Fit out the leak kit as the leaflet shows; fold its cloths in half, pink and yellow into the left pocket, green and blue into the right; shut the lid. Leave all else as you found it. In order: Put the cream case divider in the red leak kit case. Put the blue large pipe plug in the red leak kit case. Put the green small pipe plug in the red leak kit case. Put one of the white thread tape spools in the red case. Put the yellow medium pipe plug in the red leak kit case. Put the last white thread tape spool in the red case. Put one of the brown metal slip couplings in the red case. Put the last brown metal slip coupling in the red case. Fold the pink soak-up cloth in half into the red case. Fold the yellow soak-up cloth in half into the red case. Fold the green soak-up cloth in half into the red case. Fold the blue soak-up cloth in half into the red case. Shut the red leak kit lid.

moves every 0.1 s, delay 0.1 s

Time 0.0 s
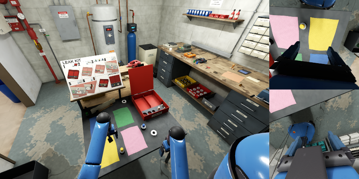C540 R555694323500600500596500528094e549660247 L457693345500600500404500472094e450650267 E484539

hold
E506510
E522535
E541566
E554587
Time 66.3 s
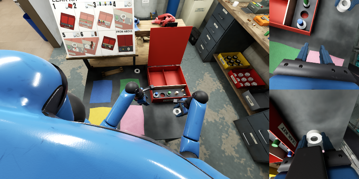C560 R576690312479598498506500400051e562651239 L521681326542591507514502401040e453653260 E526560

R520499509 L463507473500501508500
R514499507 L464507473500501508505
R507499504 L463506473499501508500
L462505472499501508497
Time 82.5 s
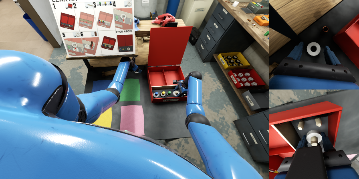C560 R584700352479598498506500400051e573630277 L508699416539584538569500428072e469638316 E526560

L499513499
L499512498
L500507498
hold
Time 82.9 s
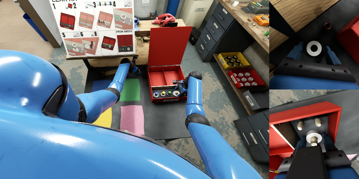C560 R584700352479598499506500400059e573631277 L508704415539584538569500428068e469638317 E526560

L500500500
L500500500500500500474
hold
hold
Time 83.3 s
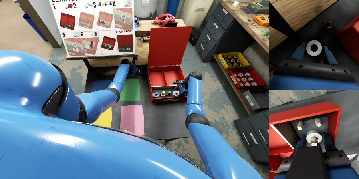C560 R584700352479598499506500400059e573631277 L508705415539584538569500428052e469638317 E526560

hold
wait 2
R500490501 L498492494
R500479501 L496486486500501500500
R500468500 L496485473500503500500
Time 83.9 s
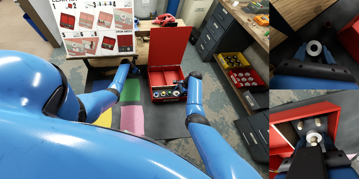C561 R584698352479598498506500400059e573631276 L508704414539584538569500428051e468639315 E526560

R502463497 L498487462500504500500
R511472489504498500500 L500491457500505500500
R520486479507496500500 L501493457500506500500
R526495472507496501500 L504490458500507500500
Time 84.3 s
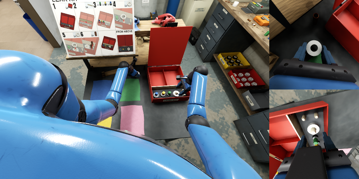C560 R586684350479598501507503400059e573633274 L507698400541584536565501424051e466647300 E526560

R527498470506496501500 L508485459499508500500
R524500467505495499500 L514482463499509499500
R520501464505494497500 L519480466499510499500
R516503462505493496500 L523480469500510500500
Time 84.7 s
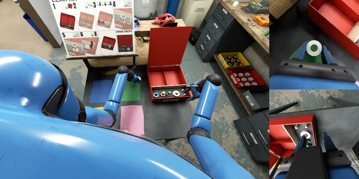C560 R597683337479597509514513402059e575641261 L509692382545584531556501417051e463651287 E526560

R514505461504492495500 L527482471500510500500
R512507461504492494500 L533488473499510500500
R510509461504493494500 L537493476499511500500
R507511461503493494500 L539496479500510499500
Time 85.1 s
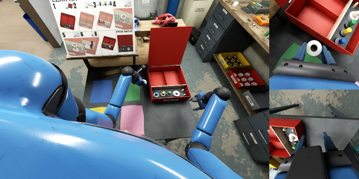C560 R603685320485598515527518405059e572648246 L521685369549584524543501410051e464652282 E526560

R505512463503493495500 L539498481500509499500
R503510471502494496500 L539499482500508500500
R501506480501496497500 L540499484500508500500
R500503490 L541499487500508500500
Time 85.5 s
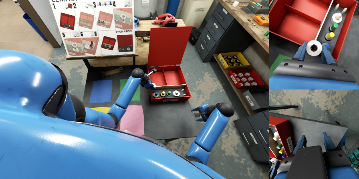C560 R606690304490598518538521410059e565652232 L539684361552584517530501405051e468651284 E526560

L542499489500507499500
R500500501500500500500 L542499490500507499500
L542498491500508500500
L542499493500507500500
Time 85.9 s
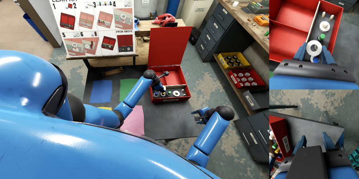C560 R606690302491598518539520410059e563652230 L557684355553584511519501402051e476649288 E526560

L542501495500506500500
L541506496500505499500
L538510497500504499500
L530509498
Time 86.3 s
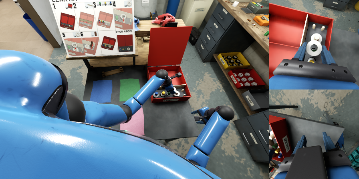C560 R606690302491598519539520410059e563652230 L576685353554584505509501400051e487644294 E526560

L520506499500502500500
L509503500
hold
hold
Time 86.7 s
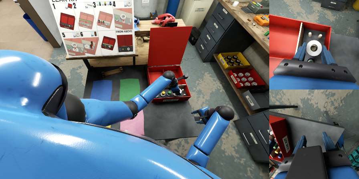C560 R606690302491598518539520410059e563652230 L586688352554584503506500400051e493640297 E526560

hold
L500500500
L500501500
L499503499
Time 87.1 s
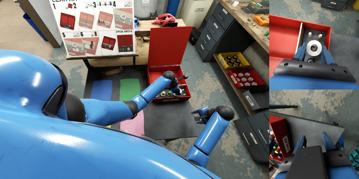C560 R606690302491598519539520410059e563652230 L586688352554584504506500400051e493640297 E526560

L499504499
L499504499
L500504500
L500504500
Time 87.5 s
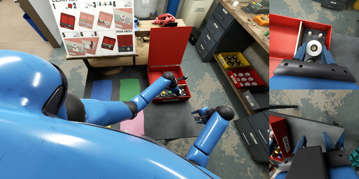C560 R606690302491598519539520410059e563652230 L585690352554584504506500400051e493641297 E526560

L500504501
L500505500
L500505500
L500505499
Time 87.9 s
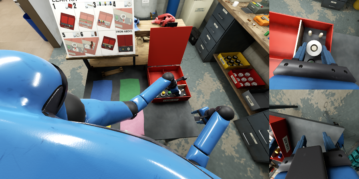C560 R606690302491598519539520410059e563652230 L585692352554584504506500400051e493641297 E526560

L500505500
L500505500
L500504500
L500504499
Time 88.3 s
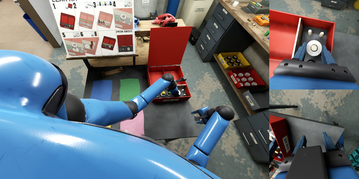C560 R606690302491598519539520410059e563652230 L586694352554584504506500400051e493640297 E526560

L499504499
L500500500
hold
L500500500
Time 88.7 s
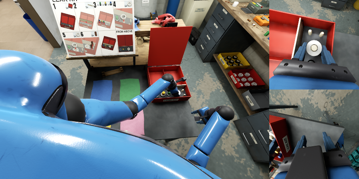C560 R606690302491598519539520410059e563652230 L586694352554584504506500400051e494640298 E526560

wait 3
L500500499500500500515
L500500499500500500508
hold
hold
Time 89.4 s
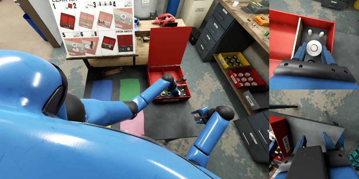C560 R606690302491598519539520410059e563652230 L586694352554584504506500400051e493641297 E526560

hold
hold
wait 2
L499489500
L498479501500499500495
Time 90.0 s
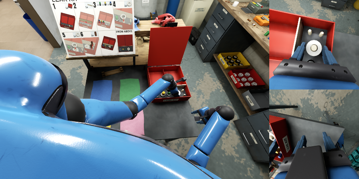C560 R606690302491598519539520410059e563652230 L586695352554584504506500400059e493641297 E526560

L493473502500498499500
L486473503500496499493
L474482506500494498500
L463493509500494498490
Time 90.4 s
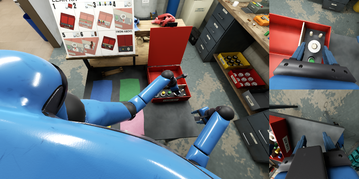C560 R606690302491598519539520410059e563652230 L582684353555583506510500400059e490642296 E526560

L458497510500494498500
L457497510500494498500
L458498511500495498500
L459499512501495499496
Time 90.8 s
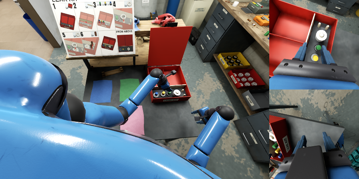C560 R606690302491598519539520410059e563652230 L565681357557581511519500402049e479647291 E526560

L459499513501494498500
L460498515500493498500
L460500518500492498500
L461503520501492498496
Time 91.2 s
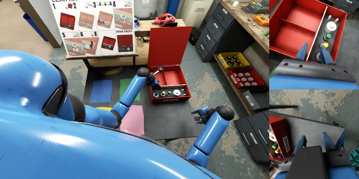C560 R606690302491598519539521410059e563652230 L546680363558580517528500404045e470650287 E526560

L463505523501492498500
L465506525501492498500
L466507527501492499500
L468508530501492499496
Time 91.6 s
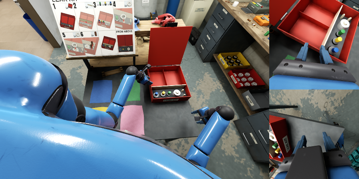C560 R606690302491598519539520410059e563652230 L530682373558577525539500408041e466651285 E526560

L472508533502491498500
L477509535502490498500
L487510539501491498500
L496511542501492499500
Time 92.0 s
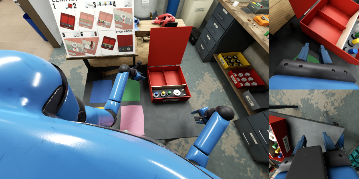C560 R606690302491598519539520410059e563652230 L517686387557575534551500414037e464650290 E526560

L501511543501494500500
L504511542500496500503
L508511540500496500500
L510512537500496501500
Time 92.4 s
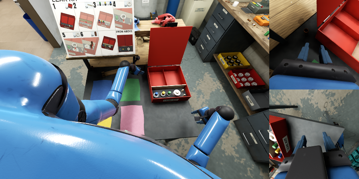C560 R606690302491598519539520410059e563652230 L517692406555574539559500419037e467644305 E526560

L509510529500497501495
L507506520
L505502510501499500500
L502500502501499500504
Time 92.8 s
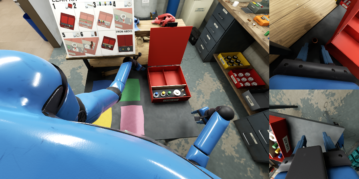C561 R606690302491598518539520410059e563652230 L520696419552575541562500422040e471636318 E526560

L500500499500500500514
hold
hold
hold
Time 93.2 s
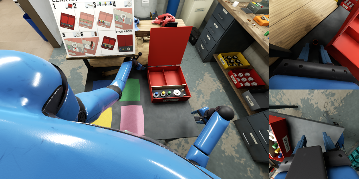C560 R606690302491598519539520410059e563652230 L521696420552574542562500422034e471635319 E526560

hold
L500499499500500500486
hold
L500500500
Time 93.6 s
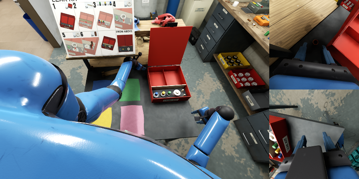C560 R606690302491598518539520410059e563652230 L521696420552574542562500422048e471636319 E526560

hold
hold
hold
L501501500500500500497
